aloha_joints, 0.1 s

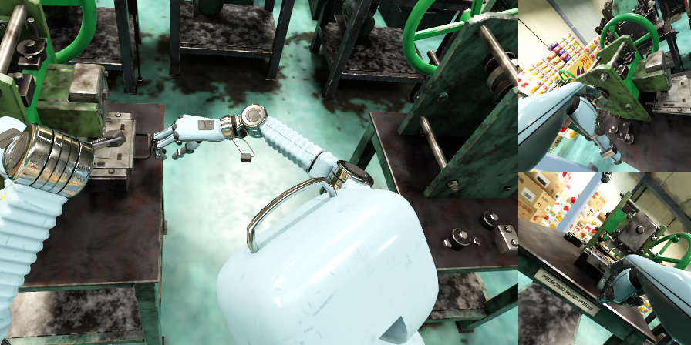R joints 34 54 -14 64 122 -49 -78, 653 -301 32, 24 25 -94, 66 66 35, 15, tips 16 74 127, 25 104 128, 7 105 128, -9 63 72, -20 61 63. L joints 85 36 -26 109 38 -115 53, 610 50 340, 0 0 -100, -100 0 0, 108, tips 16 -23 126, 25 -155 127, 7 -155 127, -11 -156 122, -28 -156 103. Torso joints 254. Camera 141 185 919, 27 -54 -79, -77 -62 16
[1.478, 0.633, -0.450, 1.904, 0.666, -2.004, 0.931, 1.00, 0.016, -0.023, 0.126, 0.025, -0.155, 0.127, 0.007, -0.155, 0.127, -0.011, -0.156, 0.122, -0.028, -0.156, 0.103, 0.598, 0.950, -0.242, 1.125, 2.134, -0.864, -1.355, 0.13, 0.016, 0.074, 0.127, 0.025, 0.104, 0.128, 0.007, 0.105, 0.128, -0.009, 0.063, 0.072, -0.020, 0.061, 0.063, 0.254]

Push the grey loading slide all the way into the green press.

[1.478, 0.632, -0.451, 1.903, 0.666, -2.003, 0.931, 1.00, 0.016, -0.023, 0.126, 0.025, -0.155, 0.127, 0.007, -0.155, 0.127, -0.011, -0.156, 0.122, -0.028, -0.156, 0.103, 0.604, 0.947, -0.246, 1.126, 2.128, -0.858, -1.348, 0.14, 0.016, 0.074, 0.126, 0.025, 0.104, 0.128, 0.006, 0.105, 0.127, -0.009, 0.063, 0.072, -0.020, 0.061, 0.062, 0.254]
